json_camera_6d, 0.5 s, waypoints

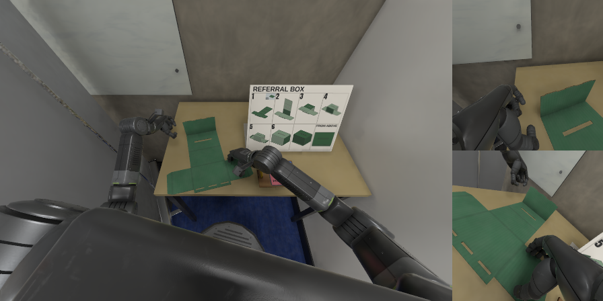R 42 75 681, -14 60 79, -50 -73 47, 72, tips 14 3 124, 21 89 125, 4 89 125, -13 90 122, -28 92 108. L -245 -100 748, 52 39 77, 25 79 -56, 29, tips 16 -17 107, 16 -78 107, 6 -44 75, -10 -40 66, -21 -39 60. Base. Head 14 55. Camera 1421, 0 -56 -83
{"right": {"position": [0.042, 0.075, 0.681], "rotation": [-0.858, 0.327, -0.397, -0.495, -0.732, 0.468], "gripper": 0.072, "thumb": [0.014, 0.003, 0.124], "index": [0.021, 0.089, 0.125], "middle": [0.004, 0.089, 0.125], "ring": [-0.013, 0.090, 0.122], "little": [-0.028, 0.092, 0.108]}, "left": {"position": [-0.245, -0.100, 0.748], "rotation": [0.821, -0.479, -0.312, 0.246, 0.789, -0.563], "gripper": 0.029, "thumb": [0.016, -0.017, 0.107], "index": [0.016, -0.078, 0.107], "middle": [0.006, -0.044, 0.075], "ring": [-0.010, -0.040, 0.066], "little": [-0.021, -0.039, 0.060]}, "base": [0.000, 0.000, 0.000], "head": [0.245, 0.960]}

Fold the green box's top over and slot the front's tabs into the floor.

{"right": {"position": [0.043, 0.086, 0.691], "rotation": [-0.858, 0.321, -0.402, -0.493, -0.733, 0.468], "gripper": 0.068, "thumb": [0.015, 0.006, 0.125], "index": [0.021, 0.088, 0.125], "middle": [0.005, 0.089, 0.125], "ring": [-0.012, 0.090, 0.122], "little": [-0.028, 0.093, 0.108]}, "left": {"position": [-0.247, -0.112, 0.752], "rotation": [0.555, -0.599, -0.578, 0.245, 0.781, -0.574], "gripper": 0.029, "thumb": [0.016, -0.017, 0.107], "index": [0.016, -0.077, 0.108], "middle": [0.006, -0.044, 0.074], "ring": [-0.010, -0.040, 0.066], "little": [-0.021, -0.039, 0.059]}, "base": [0.000, 0.000, 0.000], "head": [0.245, 0.960]}
